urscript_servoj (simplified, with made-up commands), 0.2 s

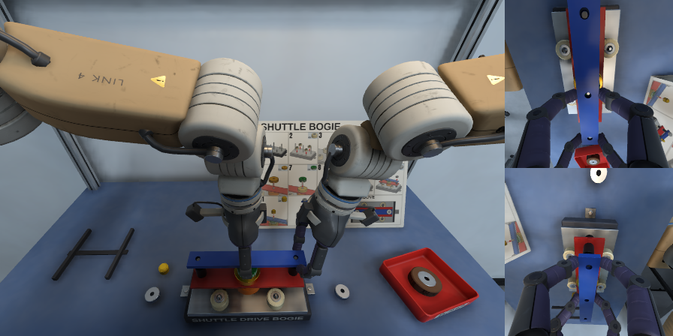R joints 122 19 -108 113 -59 22 8, 346 -92 130, 0 21 -98, -100 -2 -1, 24, tips 0 -20 146, 0 20 146. L joints 123 -7 -106 91 -67 30 11, 346 7 131, 0 -4 -100, 100 2 0, 24, tips 0 19 146, 0 -21 146. Torso joints 471. Base. Camera 112 -2 506, 81 -1 -59, -1 -100 0
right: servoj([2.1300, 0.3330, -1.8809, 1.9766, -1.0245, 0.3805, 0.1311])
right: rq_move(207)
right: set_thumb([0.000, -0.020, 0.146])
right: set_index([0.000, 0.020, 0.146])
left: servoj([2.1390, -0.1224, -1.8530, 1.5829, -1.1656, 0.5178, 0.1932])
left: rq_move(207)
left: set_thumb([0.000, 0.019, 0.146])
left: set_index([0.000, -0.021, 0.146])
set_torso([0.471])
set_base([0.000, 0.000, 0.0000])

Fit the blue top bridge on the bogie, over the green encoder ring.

right: servoj([2.1260, 0.3321, -1.8826, 1.9766, -1.0237, 0.3759, 0.1300])
right: rq_move(238)
right: set_thumb([0.000, 0.001, 0.137])
right: set_index([0.000, -0.011, 0.132])
left: servoj([2.1354, -0.1228, -1.8550, 1.5829, -1.1643, 0.5144, 0.1929])
left: rq_move(237)
left: set_thumb([0.000, -0.001, 0.137])
left: set_index([0.000, 0.009, 0.132])
